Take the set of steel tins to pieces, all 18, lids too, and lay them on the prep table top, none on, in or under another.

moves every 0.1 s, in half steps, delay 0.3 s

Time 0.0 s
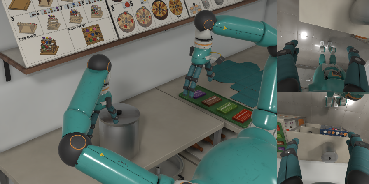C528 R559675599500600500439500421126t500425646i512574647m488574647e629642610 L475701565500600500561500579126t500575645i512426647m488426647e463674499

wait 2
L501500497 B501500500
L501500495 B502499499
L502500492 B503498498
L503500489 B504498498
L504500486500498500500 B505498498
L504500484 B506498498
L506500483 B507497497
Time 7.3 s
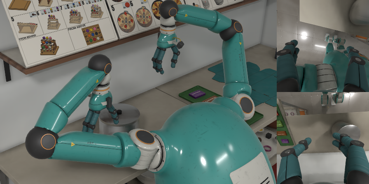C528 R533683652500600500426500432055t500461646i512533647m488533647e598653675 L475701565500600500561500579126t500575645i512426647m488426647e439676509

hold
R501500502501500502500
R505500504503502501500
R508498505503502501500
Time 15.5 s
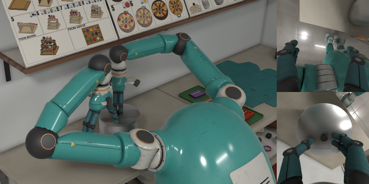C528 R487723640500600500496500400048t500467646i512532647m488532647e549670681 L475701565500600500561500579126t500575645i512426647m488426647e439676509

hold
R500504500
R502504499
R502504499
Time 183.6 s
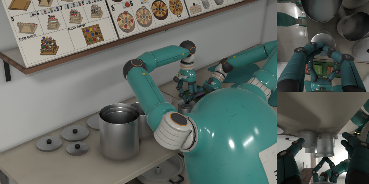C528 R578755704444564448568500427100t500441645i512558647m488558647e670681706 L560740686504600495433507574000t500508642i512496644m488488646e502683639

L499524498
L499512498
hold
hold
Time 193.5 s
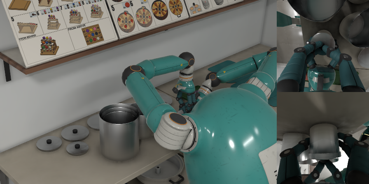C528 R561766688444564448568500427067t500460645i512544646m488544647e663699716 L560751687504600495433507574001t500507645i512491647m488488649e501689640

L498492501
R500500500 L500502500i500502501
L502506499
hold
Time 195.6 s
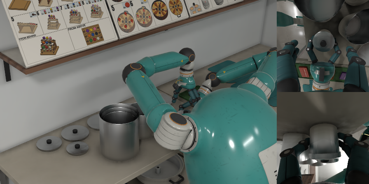C528 R561766688444564448568500427067t500460645i512544646m488544647e663699716 L560746686504600495433507574126t500575646i512426646m488426646e502686640

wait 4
Lt500495500i500505500m500505500
Lt500487500i500512500m500513500
Lt500487500i500512500
Lt500489500i500511500m500512500
Lt500493500i500511500m500512500
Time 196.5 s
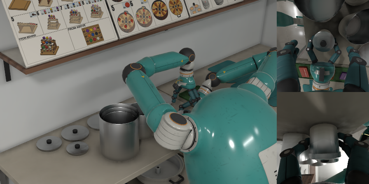C528 R561766688444564448568500427067t500460645i512544646m488544647e663699716 L560746686504600495433507574126t500572645i512429647m488429647e502686640

Lt500495500i500511500m500512500
Lt500496500i500511500m500512500
Lt500495500i500511499m500512497
Lt500493500i500511495m500512492
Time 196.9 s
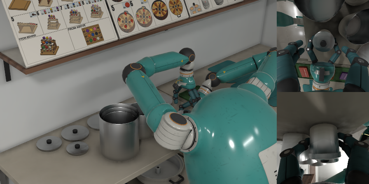C528 R561766688444564448568500427067t500460645i512544646m488544647e663699716 L560746686504600495433507574097t500558646i512443647m488445647e502686640

Lt500492500i500512490m500513487
Lt500491499i500513485m500512487
Lt500491495i500511488m500511491
Lt500491492i500511493m500510496
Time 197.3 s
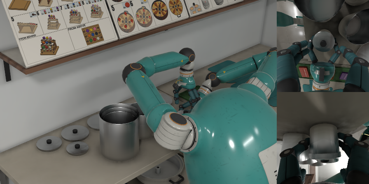C528 R561766688444564448568500427067t500460645i512544646m488544647e663699716 L560746686504600495433507574076t500552646i512458644m488460642e502686640

Lt500490489i500510498m500509499
Lt500488488i500506500
Lt500489491i500505499
Lt500492495i500503500
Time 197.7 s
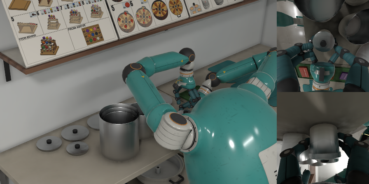C528 R561766688444564448568500427067t500460645i512544646m488544647e663699716 L560746686504600495433507574051t500541640i512472631m488474631e502686640

Lt500494499
Lt500495500
Lt500496500
Lt500495499i500502499m500503499
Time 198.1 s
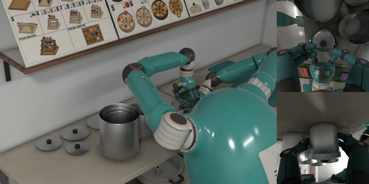C528 R561766688444564448568500427067t500460645i512544646m488544647e663699716 L560746686504600495433507574033t500528629i512478631m488478631e502686640

Lt500497500i500501500m500501500
Lt500498499i500503499m500503499
Lt500499500i500499500m500499500
Li500499500
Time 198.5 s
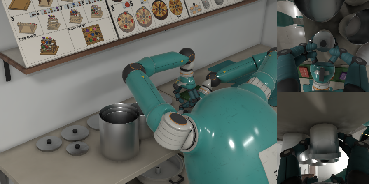C528 R561766688444564448568500427067t500460645i512544646m488544647e663699716 L560746686504600495433507574027t500523629i512479631m488479631e502686640

L500504500
L500510500
L500516500
L500518500
L500520500
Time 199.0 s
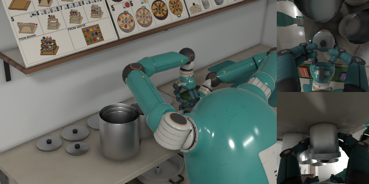C528 R561766688444564448568500427067t500460645i512544646m488544647e663699716 L560746686504600495433507574025t500522629i512479630m488479631e502687640

L500518500
L499512498
hold
L500500500
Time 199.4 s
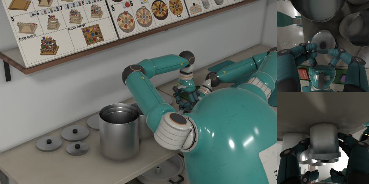C528 R561766688444564448568500427067t500460645i512544646m488544647e663699716 L560750686505600494433507574025t500522629i512479630m488479631e501689640

hold
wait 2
L500502500500504500500
L500506500500510500500
L501510502500516500500
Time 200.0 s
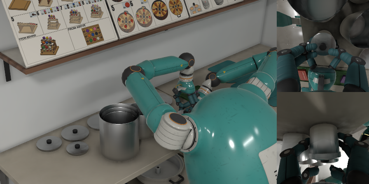C528 R561766688444564448568500427067t500460645i512544646m488544647e663699716 L560751686504600495433507574025t500522629i512479630m488479631e501689640

L501510502500520500500
L501512502500522500500
L501514502500520500500
L500514500
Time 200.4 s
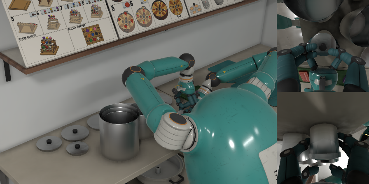C528 R561766688444564448568500427067t500460645i512544646m488544647e663699716 L560753687504600494440507580025t500522629i512479630m488479631e502691641

L500512500
L500510500
L501506502
hold
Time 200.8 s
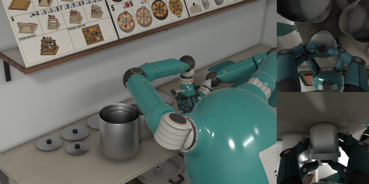C528 R561766688444564448568500427067t500460645i512544646m488544647e663699716 L560755687503600494449507586025t500522629i512479630m488479631e502693641

L500502500502502499500
hold
L500500500500500500500
hold
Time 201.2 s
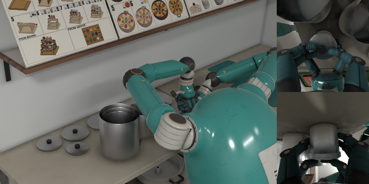C528 R561766688444564448568500427067t500460645i512544646m488544647e663699716 L560757687503600494449507586025t500522629i512479630m488479631e502693641

hold
Lt500495500i500505500m500505500
hold
Li500505500m500505500
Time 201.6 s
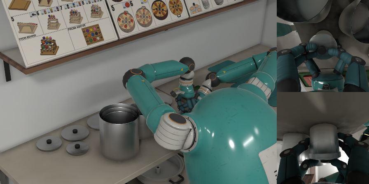C528 R561766688444564448568500427067t500460645i512544646m488544647e663699716 L560757687504600494449507586025t500522629i512479630m488479631e502693641

Lt500497500i500505500m500505500
Li500505500m500505500
Lt500502500i500501500m500501500
L500502500t500496497i500504497m500505497
